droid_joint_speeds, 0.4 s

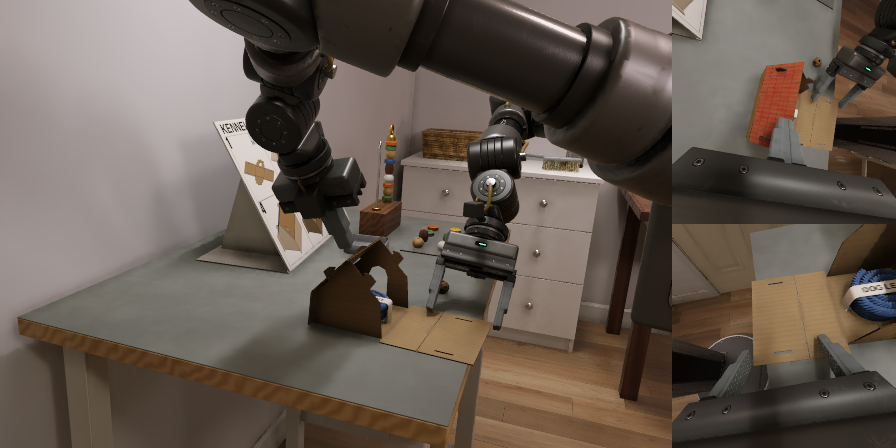R joints 91 26 -112 130 -29 -14 -101, 356 8 13, -6 67 -74, 98 19 9, 90. L joints 115 36 -117 107 -42 32 93, 501 132 129, -13 -53 -84, -96 -13 23, 0. Torso joints 617. Camera 112 774 346, 51 -82 -25, -84 -54 4

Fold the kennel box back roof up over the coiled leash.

[0.08, -0.03, -0.01, 0.09, -0.03, -0.07, 0.19, 0.21, 0.00, 0.00, 0.01, -0.01, -0.02, 0.02, 0.07, 0.87, -0.001]
